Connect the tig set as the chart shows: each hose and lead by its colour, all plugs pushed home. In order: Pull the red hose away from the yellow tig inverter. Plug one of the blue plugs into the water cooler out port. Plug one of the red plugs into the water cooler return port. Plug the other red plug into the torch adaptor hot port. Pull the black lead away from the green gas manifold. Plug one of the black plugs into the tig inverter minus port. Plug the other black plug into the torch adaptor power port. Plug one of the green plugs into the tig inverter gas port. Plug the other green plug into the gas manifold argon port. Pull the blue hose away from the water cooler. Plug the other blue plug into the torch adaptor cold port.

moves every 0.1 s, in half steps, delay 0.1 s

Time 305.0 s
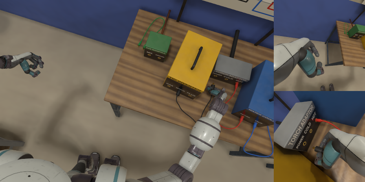C574 R636837350469563571588547498010t525536633i526577635m509556578e570800213 L378780353556574464495459409013t524465633i526418635m509445593e295777257

R503500515499502506500
R508500530496506511500
R511498539495508515500t502510497i502490495
R510500534495508513500t502512496i502488494
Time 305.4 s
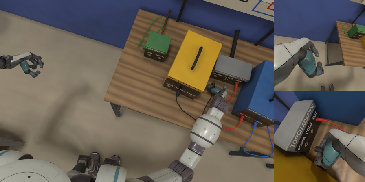C574 R637836354467562571586551495010t525536633i526577635m509556578e570799217 L378780353556574464495459409013t524465633i526418635m509445593e295777257

R507500526498506510500t502514495i503486493
R505498517499506506500t502516494i503484492
R502498509499504504500t501512496i502488494
Rt501508498i501491496m500500499
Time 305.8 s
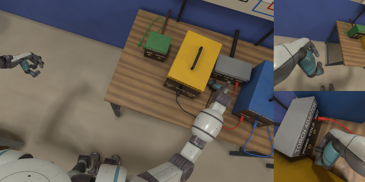C574 R639836359466561572581557490009t525537632i526577635m509556578e571797226 L378780353556574463495459409013t524465633i526418635m509445593e295777257

hold
Ri502491495m500499500
Rt502508497
hold
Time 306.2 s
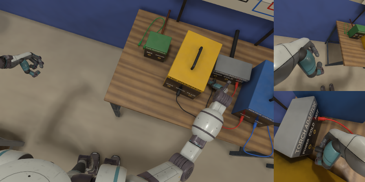C574 R639836359466561572581557490009t525537633i526577635m509556578e571797227 L378780353556574464495459409013t524465633i526418635m509445593e295777257

hold
R501500504
R502500509
R504500511
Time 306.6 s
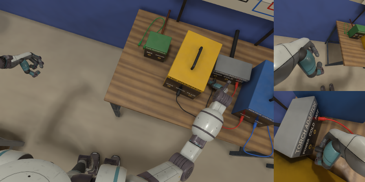C574 R639836360466561572581557490009t525537633i527577635m509555578e571797227 L378780353556574464495459409013t524465633i526418635m509445593e295777257

R504500511
R504500509
R504500509
R504498509
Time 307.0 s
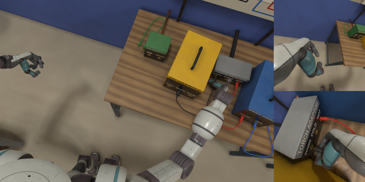C574 R640836362466561571581557490009t525537633i527577635m509555578e571796230 L378780353556574463495459409013t524465633i526418635m509445593e295777257

R504498511
R504500511498500500500
R502500511
R504498511t502509497i502490495
